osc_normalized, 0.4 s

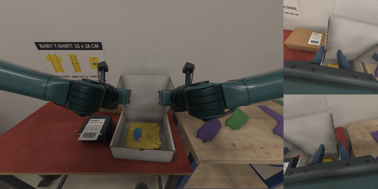R 453 -105 218, 86 7 -50, 9 -100 0, 40. L 464 80 218, 85 -16 -50, -19 -98 0, 40. Base. Head 0 32. Camera 119 0 430, 85 0 -52, 0 -100 0

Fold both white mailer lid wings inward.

[0.000, -0.010, 0.000, 0.000, 0.000, 0.000, 0.19, -0.002, 0.011, 0.000, 0.000, 0.000, 0.000, 0.20, 0.000, 0.000, 0.000, 0.000, 0.000]
